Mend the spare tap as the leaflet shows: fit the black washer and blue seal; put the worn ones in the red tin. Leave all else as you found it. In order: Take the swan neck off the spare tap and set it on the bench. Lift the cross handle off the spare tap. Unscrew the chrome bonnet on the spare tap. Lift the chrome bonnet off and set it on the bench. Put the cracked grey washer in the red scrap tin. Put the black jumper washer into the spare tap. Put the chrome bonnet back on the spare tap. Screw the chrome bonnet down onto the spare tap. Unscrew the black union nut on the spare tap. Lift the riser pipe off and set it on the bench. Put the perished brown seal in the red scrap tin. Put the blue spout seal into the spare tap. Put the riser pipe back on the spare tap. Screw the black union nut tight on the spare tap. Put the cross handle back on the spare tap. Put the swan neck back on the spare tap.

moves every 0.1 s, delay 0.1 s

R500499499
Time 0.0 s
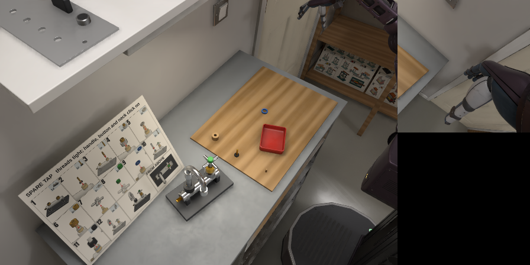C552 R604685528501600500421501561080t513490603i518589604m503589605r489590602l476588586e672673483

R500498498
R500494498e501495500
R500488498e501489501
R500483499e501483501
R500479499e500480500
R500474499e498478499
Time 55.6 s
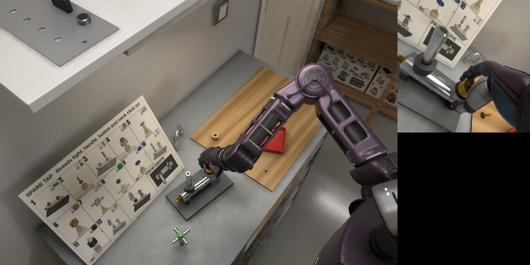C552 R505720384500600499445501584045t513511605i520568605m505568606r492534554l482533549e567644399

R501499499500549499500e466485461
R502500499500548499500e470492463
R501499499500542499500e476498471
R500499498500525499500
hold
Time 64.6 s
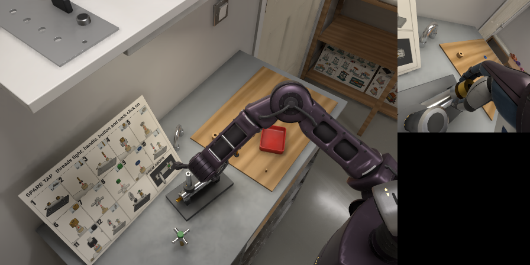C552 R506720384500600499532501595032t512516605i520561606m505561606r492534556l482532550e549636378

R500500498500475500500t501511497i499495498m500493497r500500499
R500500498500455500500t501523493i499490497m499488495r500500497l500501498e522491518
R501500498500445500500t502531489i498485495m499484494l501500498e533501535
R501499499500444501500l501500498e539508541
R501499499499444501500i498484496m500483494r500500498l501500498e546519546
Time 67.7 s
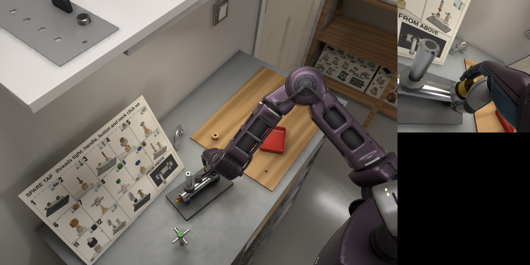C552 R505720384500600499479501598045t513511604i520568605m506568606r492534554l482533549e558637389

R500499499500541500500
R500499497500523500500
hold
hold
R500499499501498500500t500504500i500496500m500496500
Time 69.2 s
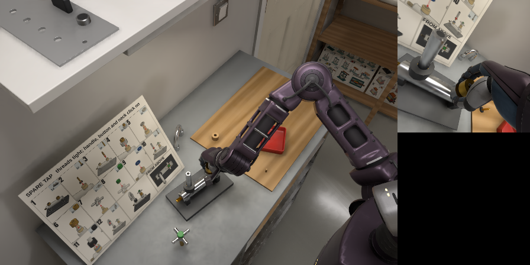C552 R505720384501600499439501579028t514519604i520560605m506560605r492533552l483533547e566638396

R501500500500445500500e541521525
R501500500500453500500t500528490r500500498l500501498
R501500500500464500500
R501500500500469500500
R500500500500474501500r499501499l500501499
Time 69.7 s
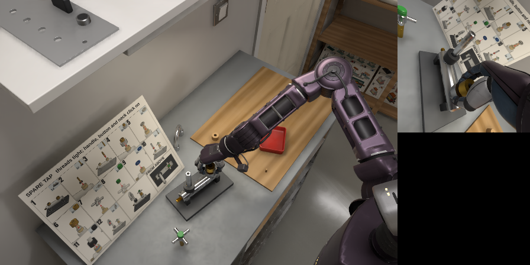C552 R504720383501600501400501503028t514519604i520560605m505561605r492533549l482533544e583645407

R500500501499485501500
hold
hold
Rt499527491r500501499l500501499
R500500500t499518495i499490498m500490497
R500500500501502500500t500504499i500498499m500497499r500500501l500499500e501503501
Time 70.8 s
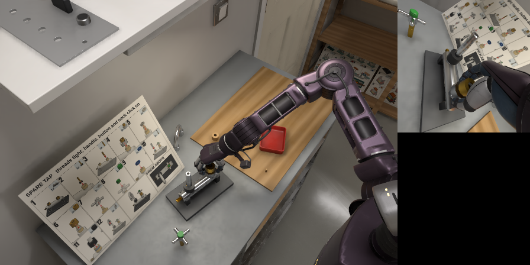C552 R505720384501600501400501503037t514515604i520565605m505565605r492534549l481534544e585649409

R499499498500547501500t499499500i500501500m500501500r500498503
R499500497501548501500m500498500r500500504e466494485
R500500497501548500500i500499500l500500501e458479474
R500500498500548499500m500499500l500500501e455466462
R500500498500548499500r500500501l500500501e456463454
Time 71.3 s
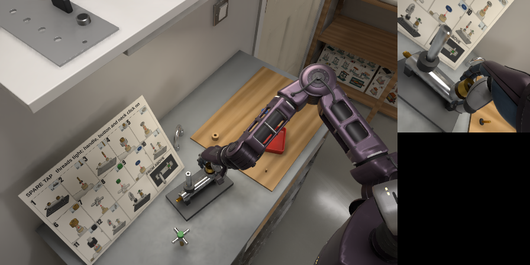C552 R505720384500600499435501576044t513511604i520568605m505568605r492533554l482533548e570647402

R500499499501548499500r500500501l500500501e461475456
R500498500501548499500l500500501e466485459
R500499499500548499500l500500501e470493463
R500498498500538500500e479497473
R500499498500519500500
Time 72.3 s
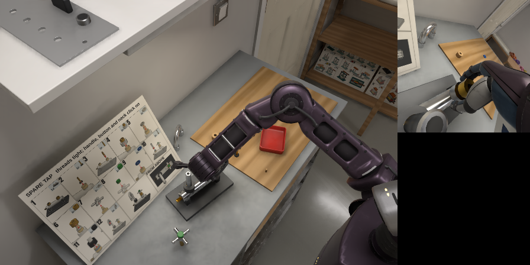C552 R506720384500600499534501594044t513511604i520568605m505568605r492534555l482533549e549636378

R501499499500496500500t500511500i500490500m500492500
R501500499500492500500t500506498i499500499m500499498
R501500499500475500500t501518495i499495498m499494496r500500498l501500498
R501500499500455500500t501528490i498490496m499489494e521491518
R502500499500445500500i499488497r500500497e533501535
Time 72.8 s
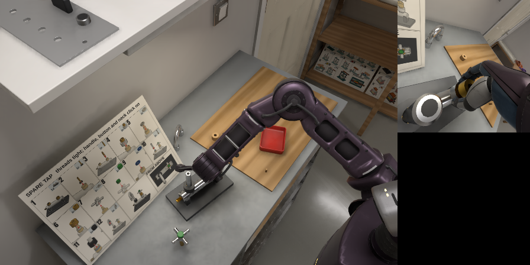C552 R505720384500600499516501599030t514517604i520560605m505561605r492534555l482533549e551634379

R502499499500443500500t501529490i499486496m500486495l500500498e540512545
R501499500500443500500t500527491r500500498e547525550
R501499500500443500500i498485496r500500498l500500498e551529546
R501499500500443501500t500528490r500500498l500501498e551530538
R501500500500445501500
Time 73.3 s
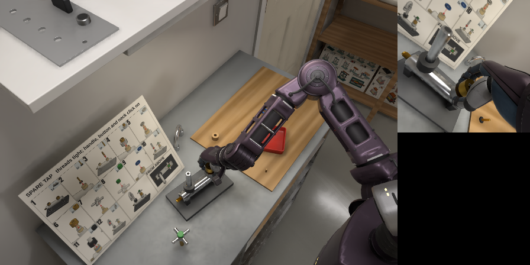C552 R505720384502600500424502565029t514519604i520560605m505560604r492533551l482533546e571641401

R501500500500454501500r500500498l500501498
R501500500500464500500
R501500500500470500500
R500500500500474501500r500501499l500501499e503498500
R500500500500484501500
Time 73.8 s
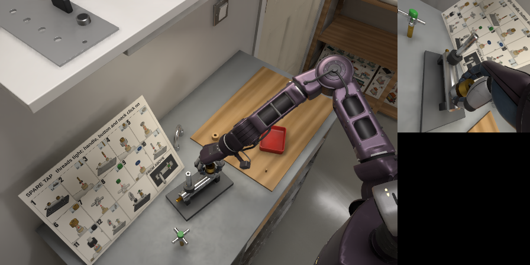C552 R504720383501600501400502492028t514519604i520560605m505561605r492533549l482534543e583643406

hold
hold
Rt499526491i499486497m500486496r500501499
R500500500500502500500t499513497i499493499m500493498
R500500500500505500500t500499500i499500500m499500500r500499500e502504502
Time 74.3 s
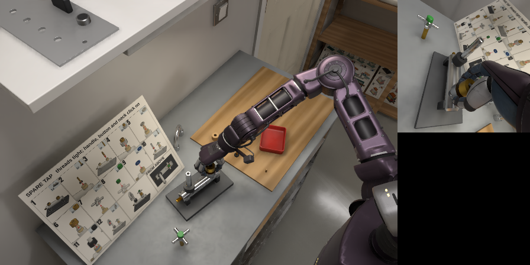C552 R504720383500600501402501478029t514519604i520560605m505561605r492534548l482535543e583643406

R500500500500515499500t500498500i499502500m500502500r500499501e505512506
R500500500500526499500t501496500i500504500m500504500e502517506
R500500500500534500500t500492500i500507500m500506500r500500502l500499502
R499500499500540501500t500494500i500507500m500506500l500499503
R499499498500545501500t499497500i500504500m500502500r500500504l500498505
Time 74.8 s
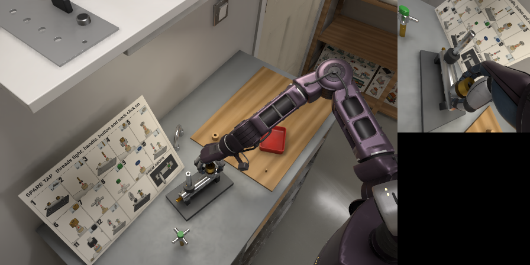C552 R505720384502600500401502512039t514514604i520565605m505566605r492534549l482535543e584649408

R499499498501548500500i499500500l500499503e468497487
R499500497501548500500i500498500l500500502e462487480
R499500497500548500500r500500503l501500503e457475469
R500500498500548499500e456465458
R501499499501548499500l500500501e459468454
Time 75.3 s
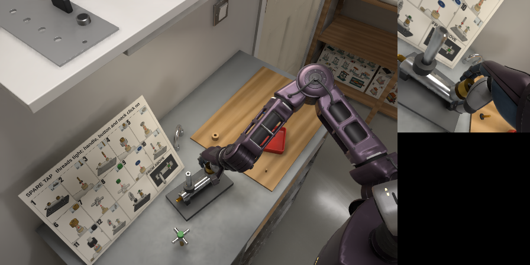C552 R505720384500600499444501583044t513511604i520568605m505568605r492534553l482534548e567645400

R501498499501549499500e463479456
R500499499500549499500l500499500e469491463
R500499499500544500500e474498469
R500499498500527500500
hold
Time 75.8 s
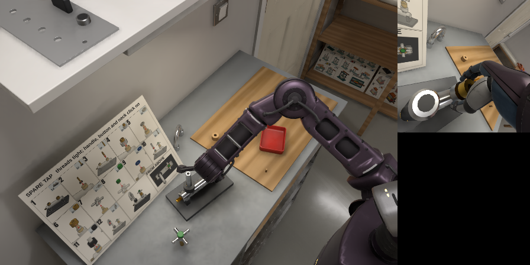C552 R506720384500600499527501596044t513511604i520567605m505568605r492534555l482533550e550636379

hold
hold
R500500499500498500500t500507500i500493500m500493500
R500500499500497500500t500512500i500488500m500488500
R500500499500496500500t500512500i500489500m500488500
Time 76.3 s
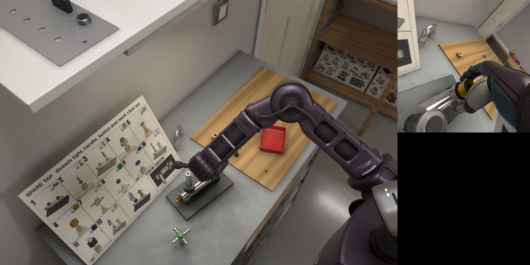C552 R506720384500600499533501594041t513512604i520566605m505566605r492534555l482532550e549636378

R500499499501492500500t500502500i500500499m500501500
R500499499501475500500t501513496i499497498m500497497r500500499l500501499
R501500499500456500500t502525492i498491497m500492495r500500497l501500498e522490518
R502500499499445500500t502528491i498488497m500489496l501500498e534501536
R501499500500442500500t501529491i499485497m500487496r500500498l501500498e540508542
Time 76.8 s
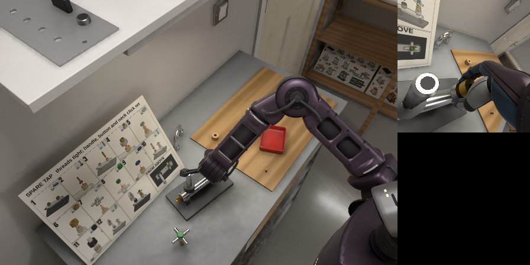C552 R505720384500600500497500600030t514518604i520560605m505561604r492534554l482533549e553633382

R501499500500442500500m500486496r500500498l500500498e546519546
R501499499500443500500t500528490r499500498l500500498e551530547
R501499500500443500500i498486496r499500498l500500498e551531540
R501499500500445500500
R501500500500454501500t500528490m499486495r500501498l500501498
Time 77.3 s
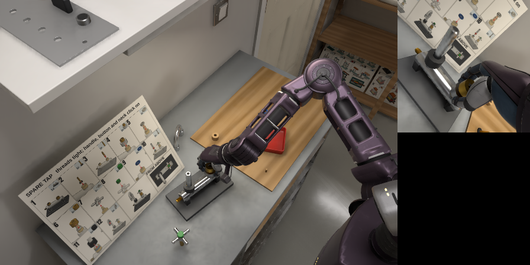C552 R504720384502600500412502548029t514519604i521560605m506560605r492534550l482533546e576644404

R501500500499464501500e514498504
R501500500499469500500
R500499501500474500500e503500501
R500499501500485500500i498485496r500501499l500501499
hold
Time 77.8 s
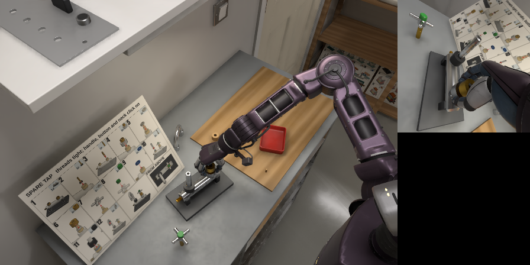C552 R504719383501600501402501482029t514519604i521560605m505561605r492534548l482534544e583643406

hold
R499499500500502500500t499525492i498487497m500487496r500501499
R499499501500505500500t499512498i499494499m500494499e501503501
R500500500501516500500t500499500i500501500m500501500r500499500e505511505
R500500500501528499500t501498500i500503500m500502500r500499501e503516506
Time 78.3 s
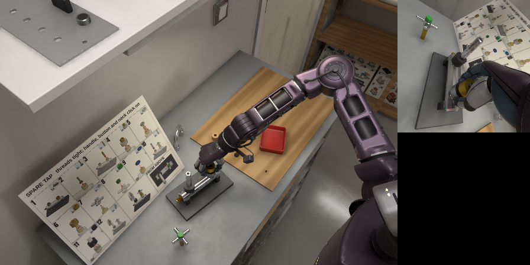C552 R504719383501600500402501480029t513518604i521560605m505561605r492536547l482535543e584645407

R500500501500536500500t501496500i500504500m500504500
R499499500500542501500t500491500i499507500m500507500r500500502l500500501
R499499498500546501500t499494500i499507500r500499503l500498504
R499499498500548500500i499503500m500502500l500499503e468493486
R500500497500548499500r500499505e460480476
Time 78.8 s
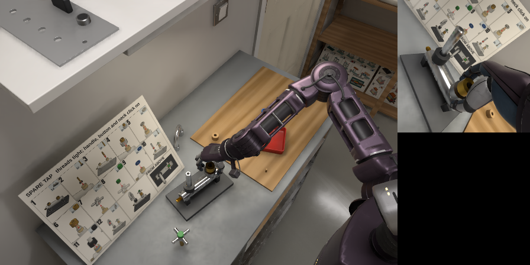C552 R505719384501600500411501545045t513511605i520568606m505569606r492534549l482534544e580651407

R500500497501548499500t500501500i500498500l500500501e455468465
R500500498501548499500i500499500r500500503l500500501e455464456
R500499500501549500500l500500501e460473456
R501499500501549500500r500500501l500500501e466485461
R501499499500548499500l501499503e469492463
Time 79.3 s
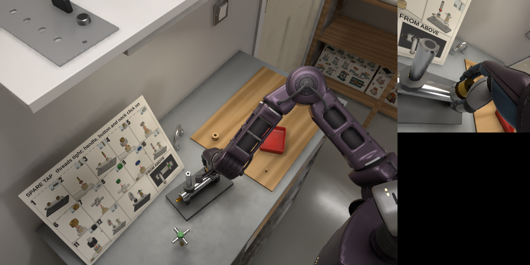C552 R505720384500600499478501597044t513511605i520568606m505568606r492534554l481533547e558637390

R500499499500543499500e475498470
R499499498500525500500
R500500498500508500500
hold
hold
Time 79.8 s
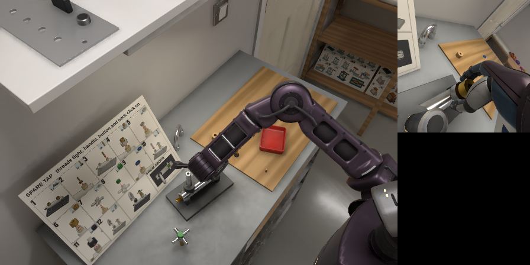C552 R506719384500600499534501594044t513511605i520568606m505568606r492533555l482532550e549636378

R500499499500498500500t499508500i500492500m500491500
R500499499500497500500t499512500i500488500m500487500
R500499499500496500500t500511500i500488500m500488500
R501500499500493500500t501505499i499499499m500499499
R500500499500475500500t501516496i499495498m500495497r500501498l500500498
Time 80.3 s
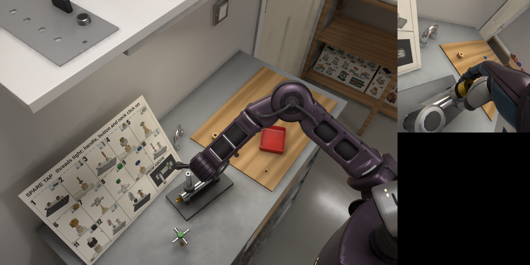C552 R506719384500600499531501595031t512516605i520560606m505560607r492533555l482532550e549636379

R500500498500455500500t502527491i498490497m500491495r500500497e521491518
R501499499500445500500t501528490i499488496m500489495l501500498e532499533
R501499500500444500500t502530490i499484496m500485495r500500498l501500498e539508541
R500499500500443500500t501528490i499483495r500500498e546522547
R500499499500444500500r500500498l500500498e551532547
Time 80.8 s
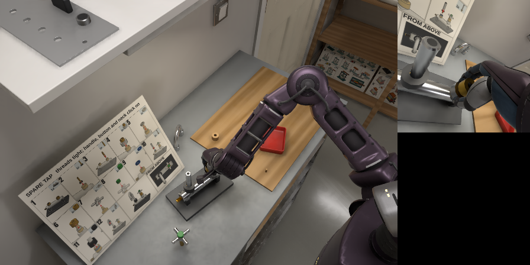C552 R505720384501600499456501590029t513519604i520561605m505560605r492534552l483533547e562635391

R501499499499444501500t502529490i498484496r500500498l500500498e550531538
R501500499499445501500e542520525
R501500499500453500500i497484496r500500498l500501498
R501500498500463500500
R501500498500468500500
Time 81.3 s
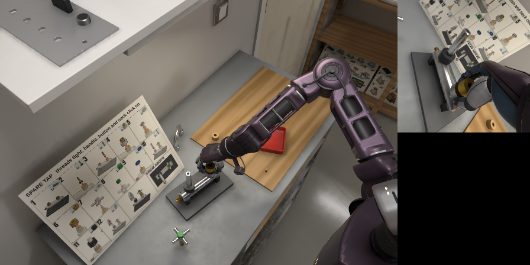C552 R504719384501600501401501514029t513519604i521561605m505560605r492533549l482533545e582646407

R501499499499475500500m499485494r499501499l500501499e504500501
R500499499499487500500
hold
R500499499500499500500
Rr500501499l500501499
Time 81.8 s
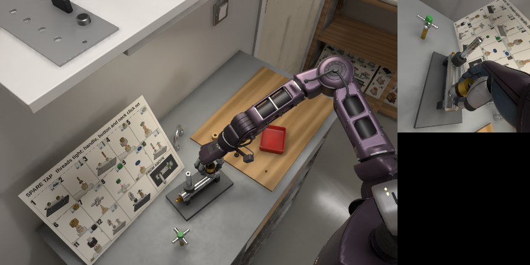C552 R504719383501600501402501478028t513519604i520561605m504560605r491534548l482534543e584645407

hold
R501499499500501500500t501518495i499490498m501491497
R500499499500502500500t500503500i500498500m500498500r500499501l500499501
R500499498500508500500t500498500i500502500m500502500e502505502
R501500498500521499500t500497500i500504500m499504500e503514505
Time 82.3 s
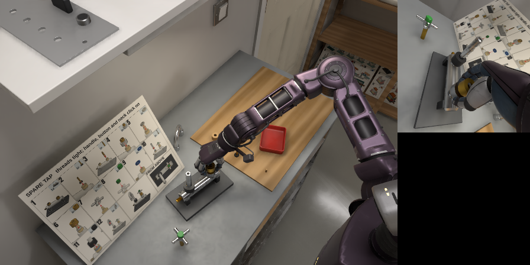C552 R504719384501600500402501479030t513518605i520561606m505560606r492535547l482535543e584645407

R501500498500531499500t500492499i500508499m500507499r500500501l501500501e502523507
R499499499501538500500i500507500m500507500r500500502l501498502
R499499499501546501500t500496500i500502500m501504500r500501504l501499504
R499499498501550501500m501501500r500500504l500499504e471499490
R499500497500551500500m501499500r500500502e460482479
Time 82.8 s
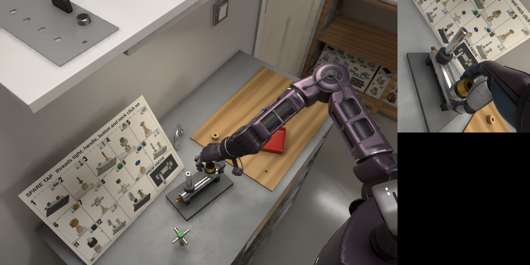C552 R505719384501600500407501536046t512510604i520569605m504569605r492534550l482533546e581652408

R499500498500551500500t500501500r500500502e453466466
R500500498501552499500l500500502e451460455
R501499499501553499500r500500502e455465451
R501498500501553499500r500500502e461478455
R501498499501543499500e472490467
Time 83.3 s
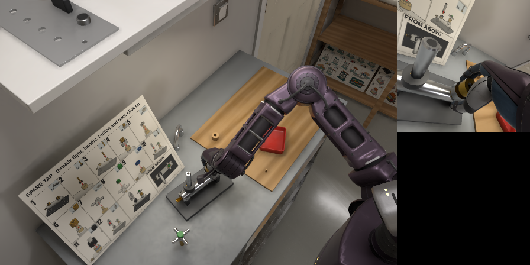C552 R505720384500600499474501597044t513511604i520568605m505568605r492534554l482533549e559638391

R500499498501522500500
R501499499500507500500
hold
hold
R500500499500498500500t500511500i500489500m500489500
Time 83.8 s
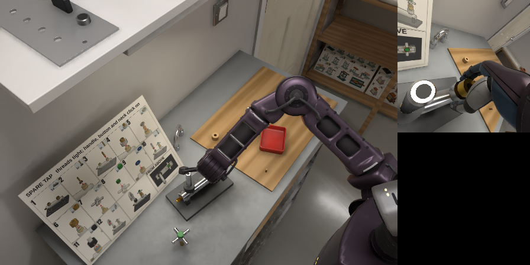C552 R506719384500600499514501599044t513511604i520568605m505568605r492534555l482533550e552636383

R499500499500497500500t500512500i500488500m500488500
R500499499500496500500t500511500i500489500m500489500
R500499499500493500500t500503499i499499499m500500499
R500500499500475500500t501510497i499497498m500498497r500500498l501500498
R500500499500455500500t501516496i499494498m500495497e524496520
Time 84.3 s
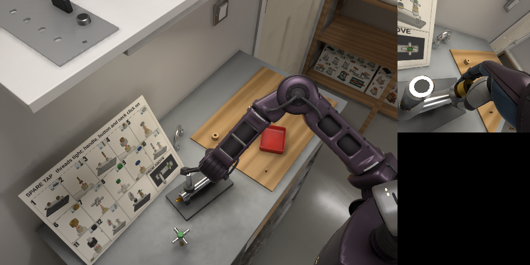C552 R506719384500600499507501600031t513516605i520560606m505560606r492534555l482533550e553636383

R501500499500446500500m500494498r500500498e535503532
R501500498500443500500t501516497i499492499m500491498r500500498l501500498e544519543
R501500499500443500500r500500498e551532547
R501500500500444500500i499491498r500500498l500500498e548528537
R501500499500446500500t500516496r500500498l500500498e541520525
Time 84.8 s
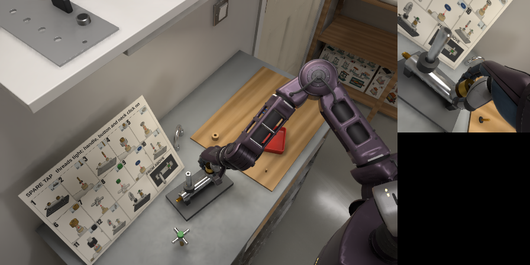C552 R505719384502600500424501565030t513518604i520560605m505561605r492534552l483533547e572641401

R501500499500449500500
R500500499499464501500i499492498r500500498l500500498
R500500500499484501500
hold
R500500499500500500500t500512497i499494499m499493498r500501498l500501499
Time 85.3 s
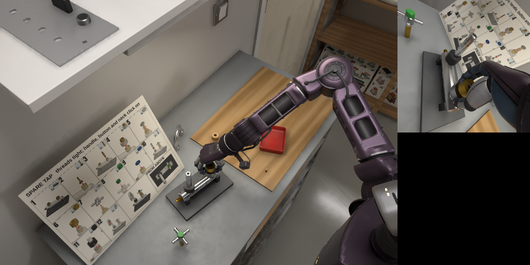C552 R504719383501600500400501499029t513518604i520560605m506561605r492534549l482533544e583645407

Rt500511498m499494498
Rm500494498
R500498500r499501499l500501500
R500495500i499494499
R500495499e502501501
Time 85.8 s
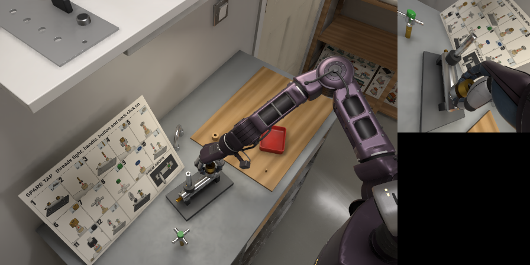C552 R504719384501600500400501499030t513518604i520560605m505561605r492535547l482534543e584645407

Rt500513497i499493499m499493498r500501500l500501500
Rt500511498i499494499m500494499
Rt500513497m500493498
R500498499t500512497
R500491499t500511498m500494498e504500501
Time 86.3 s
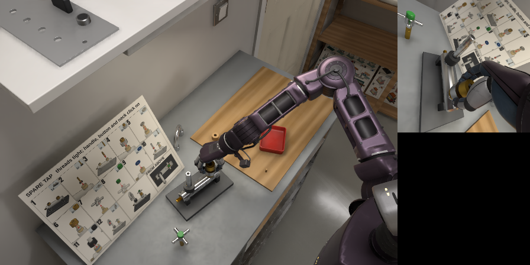C552 R504718384501600500400501499030t513518604i520560606m506561606r491536547l482535543e584645407

R500482498t500512498m500493498e508499502
R501481491t501513497e505497500
R501485481t501512498i499495499m499494498
R503497469501500500500t501513497i499494498m499493498
R506509461t501514497
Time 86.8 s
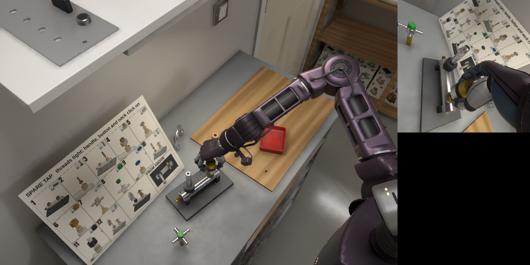C552 R505712380501600500400501499030t512517604i520560606m505561605r491536547l482535543e585644407

R512521461t501516496i499492498m500492497
R517530466
R519533469501500500500
R518533469t501516496
R513529472
